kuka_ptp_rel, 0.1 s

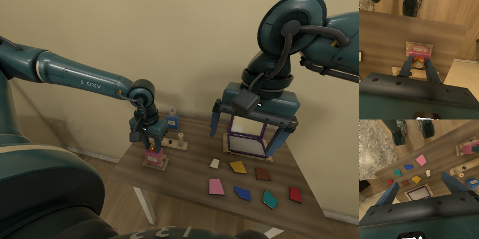R joints 107 13 -78 101 -70 101 -88, 352 14 1016, 0 0 -100, 0 100 0, 110. L joints -37 120 33 132 -77 69 -116, 332 268 874, 0 0 -100, -12 99 0, 34. Torso joints 287. Base. Camera 106 40 1229, 71 37 -60, 47 -88 0

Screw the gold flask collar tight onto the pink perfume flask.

L: PTP_REL {A1 0.82, A2 0.79, A3 -1.05, A4 -0.07, A5 0.49, A6 -0.75, A7 11.52}
